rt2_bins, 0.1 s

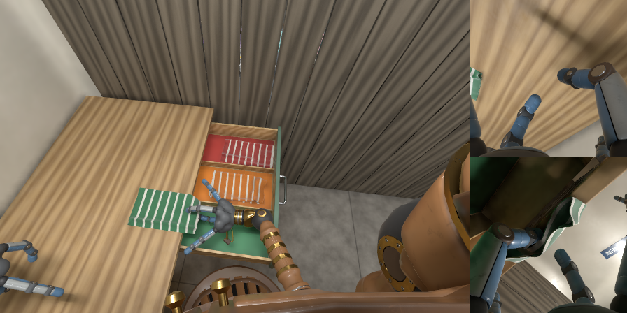R 450 69 828, 39 90 -17, 6 16 98, 33, tips 0 -25 179, 146 0 157, 0 27 179, -146 0 157. L 343 556 997, 13 -6 -99, -79 60 -14, 44, tips 0 32 179, 146 0 157, 0 -32 179, -146 0 157. Base. Head -15 57. Camera 100 -14 1739, 53 -14 -84, -26 -97 0

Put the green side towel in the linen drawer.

0 128 128 128 128 128 128 224 128 129 128 128 128 128 128 127 128 128 128 128 128 128 128 128 128 128 198 128 128 128 128 128 128 128 128 128 128 128 128 128 128 128 128 128
